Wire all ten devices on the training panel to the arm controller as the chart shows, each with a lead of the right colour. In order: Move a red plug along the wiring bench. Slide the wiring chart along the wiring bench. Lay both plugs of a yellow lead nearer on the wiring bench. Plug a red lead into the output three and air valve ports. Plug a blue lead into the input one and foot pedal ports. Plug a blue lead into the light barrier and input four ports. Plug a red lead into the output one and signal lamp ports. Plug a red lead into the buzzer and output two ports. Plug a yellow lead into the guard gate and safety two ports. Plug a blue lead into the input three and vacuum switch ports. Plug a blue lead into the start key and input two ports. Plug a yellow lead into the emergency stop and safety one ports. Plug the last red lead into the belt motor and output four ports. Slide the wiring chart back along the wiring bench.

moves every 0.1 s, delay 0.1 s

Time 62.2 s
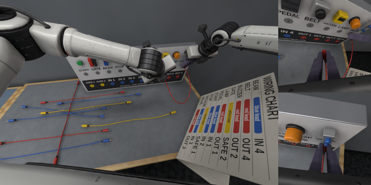C549 R568586381491584553599500516011e607516280 L534587357537570561582445514012e436520310 E506550

L525542523501500500500
L528540522
L534535518
L536528515
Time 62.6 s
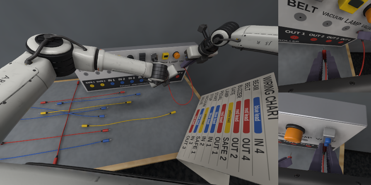C549 R568586381491584553599500516011e607516280 L543602366537570561582445513012e446530310 E506549

L527519516
L515511517
L506505511
hold
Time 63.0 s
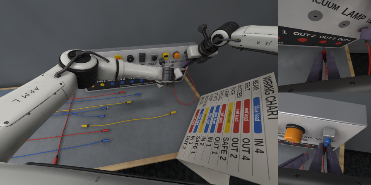C549 R568586381491584553599500516011e607516280 L553610373537570561582445513012e460538308 E506549

hold
hold
hold
hold
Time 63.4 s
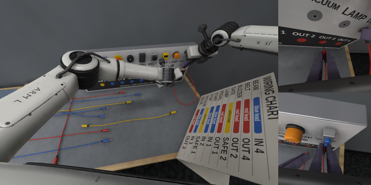C549 R568586381491584553599500516011e607516280 L553610373537570561582445513012e461539307 E506549

hold
L501500501
L501500503
L501500505
L500500505
L499500505
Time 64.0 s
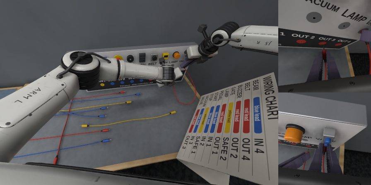C549 R568586381491584553599500516011e607516280 L553610374537570561582445513012e461539307 E506549

L499500506
L500500506
L500500506
L499500507
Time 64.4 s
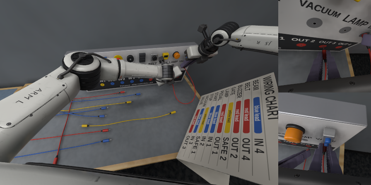C549 R568586381491584553599500516011e607516280 L553610376538570561582445513012e462540307 E506550

L497500509
L495500510
L494500512
L493500514
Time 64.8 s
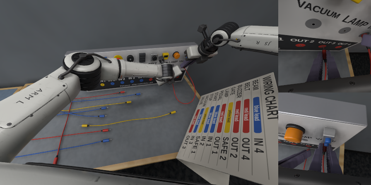C549 R568586382491584553599500516011e607516280 L553610376538570560582444513012e462540307 E506549

L491500516
L490500518
L489500520
L489500521
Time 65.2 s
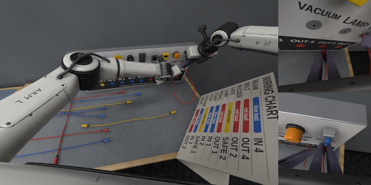C549 R567586382491584554599500516011e607516280 L553610377540571558582444512012e461540308 E506550

hold
R500502502500500500500 L500502501500500500500
hold
hold
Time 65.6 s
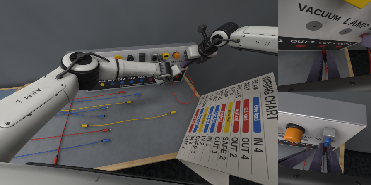C549 R567586382491584554599500517011e607516280 L553609377541571557582444512012e460540308 E506549

hold
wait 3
L500500500
L500500497
L500501495
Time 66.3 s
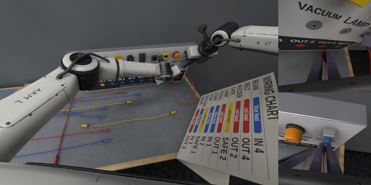C549 R568586382491584553599500516011e607516280 L553610376540571558582444512012e460540308 E506549

L498502496
L496501499
L495501500
L497501501
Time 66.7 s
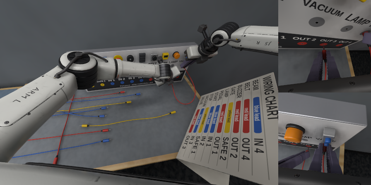C549 R568586382491584553599500516011e607516280 L552610375540571558582444512012e459540308 E506549

L498501504
L499501506
L500501506
L500500506
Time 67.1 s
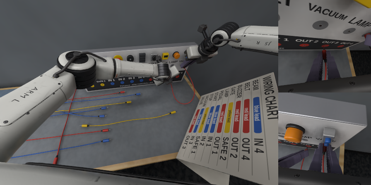C549 R568586382491584553599500516011e607516280 L551610376540571557582444512012e458540308 E506550

L498500509
L498500511
L496500513
L495500515
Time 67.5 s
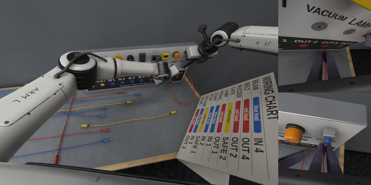C549 R568586382491584554599500516011e607516280 L551610376541572556582444512012e459540308 E506549

L493500517
L492500519
L490500521
L500502502500500500500
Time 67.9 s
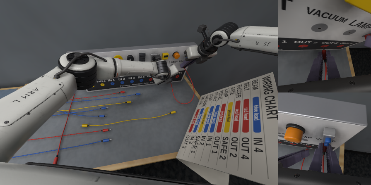C549 R567586382491584554599500516011e607516281 L551610377542573554582444512012e458540309 E506550

hold
hold
hold
hold
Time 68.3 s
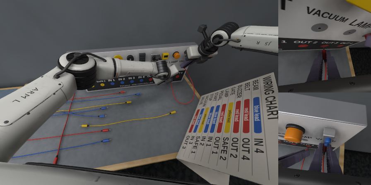C549 R568586382491584553599500516011e607516280 L551611376542573554582444512012e458540308 E506550

hold
L500501499502498500500
L501501496504496499500
L502501496507494498500
L501500498509492497500
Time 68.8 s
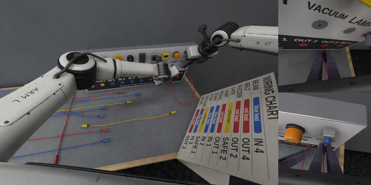C549 R567586382491584553599500516011e607516280 L552610375541571557581443512012e458540308 E506550

L502499499509493496500
L502500500507495497500
L501500500
L501500500501499500500
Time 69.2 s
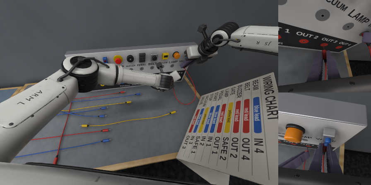C549 R568586382491584553599500516011e607516280 L552610375538561570577438513012e459543308 E506549

hold
hold
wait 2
L500502501
hold
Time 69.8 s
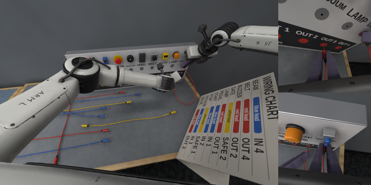C549 R567586382491584553599500516011e607516280 L552610375537560571577437513012e459543307 E506550

hold
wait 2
L500500502
L500500503
L500500505
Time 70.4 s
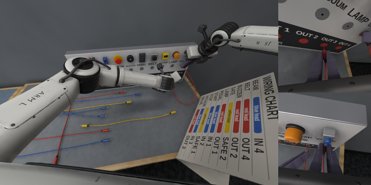C549 R567586382491584553599500516011e607516280 L552610375537560571577437513012e460543307 E506549

L499500506
L499500506
L499500507
L498501507
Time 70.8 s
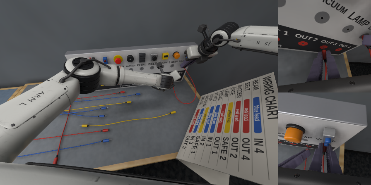C549 R567586382491584553599500516011e607516280 L552610377538560570577437513012e460543307 E506550

L497501508
L496501509
L495501509
L494501510
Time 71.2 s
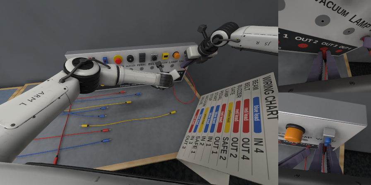C549 R567586382491584554599500516011e607516280 L552610378538560570577437512012e460543307 E506550

L493501512
L492501513
L491501515
L490501516
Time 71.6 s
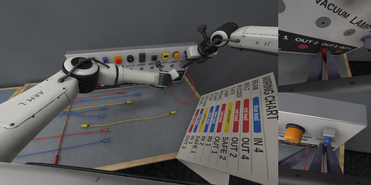C549 R567586382491584554599500516011e607516280 L552610379540561569577437512012e459543308 E506549

L490501514
hold
L491501512
L493501510
L494501508
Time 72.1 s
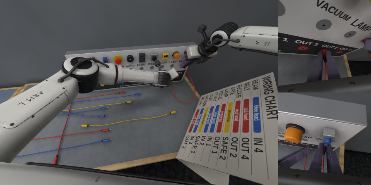C549 R567586382491584554599500516011e607516280 L551610380540561568577437511012e459543308 E506549

L496501507
L497501505
L499501503
L499501502
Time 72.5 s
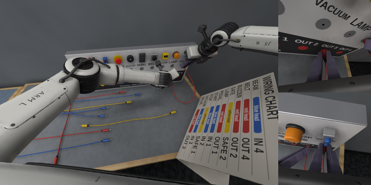C549 R567586382491584554599500516011e607516280 L552610380539561569577437512012e460543307 E506549

hold
hold
R500501501
hold
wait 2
